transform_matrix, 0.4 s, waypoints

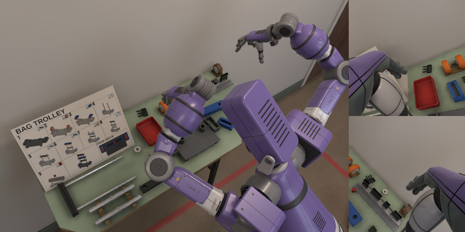R 442 -398 332, 0 0 -100, 100 0 0, 96, tips 15 -12 123, 24 105 124, 6 106 125, -10 40 66. L 516 0 281, 0 0 -100, -100 0 0, 96, tips 15 12 123, 23 -106 124, 6 -106 125, -10 -40 66. Base. Camera 59 633 1223, 37 -49 -79, -77 -63 3
right matrix: 0.000 1.000 0.000 0.442 1.000 0.000 0.000 -0.398 0.000 0.000 -1.000 0.332; gripper: 0.096; thumb: 0.015 -0.012 0.123; index: 0.024 0.105 0.124; middle: 0.006 0.106 0.125; ring: -0.010 0.040 0.066
left matrix: 0.000 -1.000 -0.001 0.516 -1.000 0.000 0.000 0.000 0.000 0.001 -1.000 0.281; gripper: 0.096; thumb: 0.015 0.012 0.123; index: 0.023 -0.106 0.124; middle: 0.006 -0.106 0.125; ring: -0.010 -0.040 0.066
base: 0.000 0.000 0.000

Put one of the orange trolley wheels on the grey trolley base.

right matrix: 0.001 1.000 0.001 0.441 1.000 -0.001 0.001 -0.398 0.001 0.001 -1.000 0.332; index: 0.023 0.106 0.124
left matrix: -0.221 -0.971 0.096 0.530 -0.972 0.227 0.054 -0.022 -0.074 -0.081 -0.994 0.274; gripper: 0.073; thumb: 0.015 -0.003 0.124; index: 0.024 -0.087 0.125; middle: 0.006 -0.091 0.125
